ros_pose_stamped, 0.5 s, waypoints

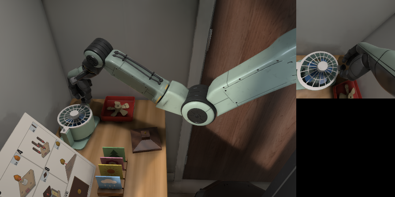R 748 -236 872, 1 0 -100, 77 -63 0, 30, tips 19 32 149, 31 80 150, 8 81 150, -13 48 79. Base. Camera 468 411 1426, 3 -76 -65, -100 -4 0
pose: {position: {x: 0.7477, y: -0.2360, z: 0.8716}, orientation: {x: -0.904, y: -0.428, z: -0.003, w: 0.001}}
gripper: {position: 0.0298}
thumb: {thumb_x: 0.0195, thumb_y: 0.0315, thumb_z: 0.1490}
index: {index_x: 0.0306, index_y: 0.0800, index_z: 0.1500}
middle: {middle_x: 0.0081, middle_y: 0.0807, middle_z: 0.1495}
ring: {ring_x: -0.0134, ring_y: 0.0483, ring_z: 0.0794}
base: {forward: 0.0000, left: 0.0000, turn_left: 0.000}

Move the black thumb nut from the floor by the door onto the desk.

pose: {position: {x: 0.7157, y: -0.2302, z: 0.9112}, orientation: {x: -0.905, y: -0.426, z: -0.002, w: 0.001}}
gripper: {position: 0.0336}
thumb: {thumb_x: 0.0195, thumb_y: 0.0285, thumb_z: 0.1490}
index: {index_x: 0.0306, index_y: 0.0835, index_z: 0.1500}
middle: {middle_x: 0.0081, middle_y: 0.0837, middle_z: 0.1495}
ring: {ring_x: -0.0132, ring_y: 0.0482, ring_z: 0.0796}
